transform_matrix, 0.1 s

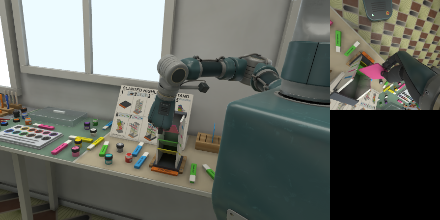R 468 -174 254, 58 -53 -62, -34 54 -77, 0, tips 15 41 124, 24 53 126, 6 53 125, -10 42 56, -22 41 51. Base. Camera 0 347 542, 64 -70 -32, -72 -69 8
matrix: -0.745 -0.335 0.577 0.468 -0.654 0.539 -0.531 -0.174 -0.133 -0.773 -0.620 0.254; gripper: 0.000; thumb: 0.015 0.041 0.124; index: 0.024 0.053 0.126; middle: 0.006 0.053 0.125; ring: -0.010 0.042 0.056; little: -0.022 0.041 0.051
base: 0.000 0.000 0.000

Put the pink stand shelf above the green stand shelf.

matrix: -0.744 -0.330 0.581 0.469 -0.654 0.537 -0.533 -0.178 -0.137 -0.777 -0.615 0.252; thumb: 0.023 0.084 0.093; index: 0.017 0.028 0.111; middle: 0.004 0.030 0.109; ring: -0.010 0.042 0.057; little: -0.021 0.041 0.051
